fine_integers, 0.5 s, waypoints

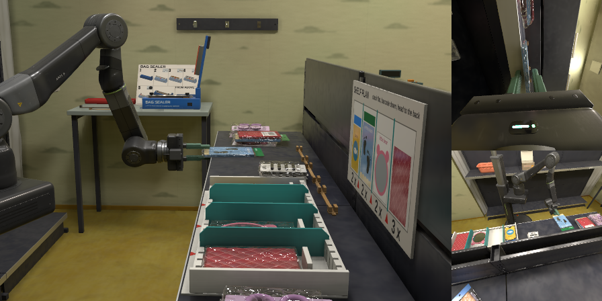R 551 -393 1, 44 -90 0, 0 0 100, 23. Base. Camera -819 -1061 342, 89 39 -22, 40 -92 0
55135,-39271,68,15419,3632,3579,2296,0,0,0

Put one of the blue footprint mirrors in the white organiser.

55191,-39447,119,15417,3637,3585,1796,13,-15,0
